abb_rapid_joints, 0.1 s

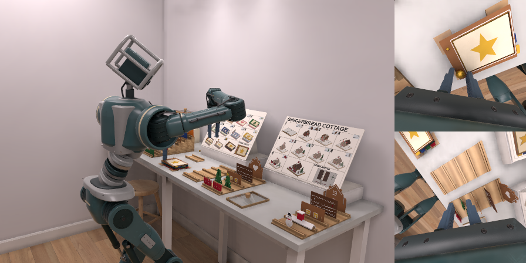R joints 106 30 -90 98 -76 96 -3, 443 -95 231, 0 0 -100, 95 -31 0, 28. L joints 66 63 -78 121 -103 88 17, 373 250 44, 0 -1 -100, -66 -75 1, 29. Torso joints 352. Base. Camera -619 -1310 574, 61 77 -20, 79 -61 3
T_ROB_R: MoveAbsJ [105.7,29.9,-89.7,98.2,-75.5,96.1,-2.9], vmax, fine, tool0;
T_ROB_R: g_MoveTo 28.0;
T_ROB_L: MoveAbsJ [66.2,62.7,-77.6,121.4,-103.3,87.5,16.7], vmax, fine, tool0;
T_ROB_L: g_MoveTo 28.7;
Set_torso [352.5];
Set_base [0.0,0.0,0.0];

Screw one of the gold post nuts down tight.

T_ROB_L: MoveAbsJ [65.7,62.6,-77.1,121.4,-103.5,87.7,24.9], vmax, fine, tool0;
Set_base [-0.1,-0.2,0.0];
